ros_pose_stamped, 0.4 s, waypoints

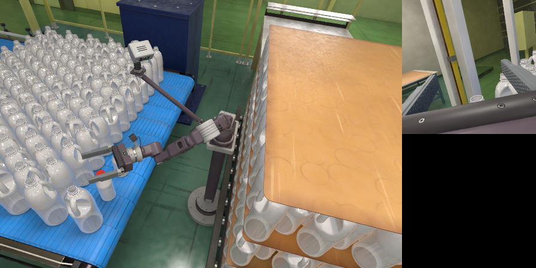R 602 -441 1177, 69 -72 10, -72 -69 0, 110. Camera 998 10 1862, -71 -10 -70, -23 97 9
pose: {position: {x: 0.6025, y: -0.4413, z: 1.1773}, orientation: {x: 0.617, y: -0.263, z: 0.682, w: 0.290}}
gripper: {position: 0.1100}

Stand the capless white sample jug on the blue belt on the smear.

pose: {position: {x: 0.5838, y: -0.4231, z: 1.2153}, orientation: {x: 0.618, y: -0.260, z: 0.683, w: 0.288}}
